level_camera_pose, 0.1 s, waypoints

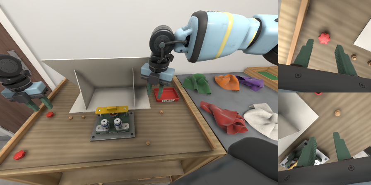R 65 286 316, 0 100 0, 90 0 -44, 34. L -436 350 294, 0 100 1, 97 0 25, 44. Base. Camera 1289, 0 66 75, 100 0 0
R516572329500600500590500456034 L391588323500600501597500525044 B500500500

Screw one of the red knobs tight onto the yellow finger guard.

L391596323500600501597500525044
